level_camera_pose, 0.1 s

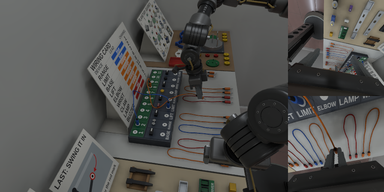R 196 655 800, 23 97 -5, 22 0 98, 12. L 172 495 339, 10 91 41, -97 0 23, 100. Base. Camera 739, -5 63 78, 100 8 0
R549664450523597495522500598012 L543624335510591541403500523100 B500500500

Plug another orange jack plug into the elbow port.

R546661450508600498519500598000
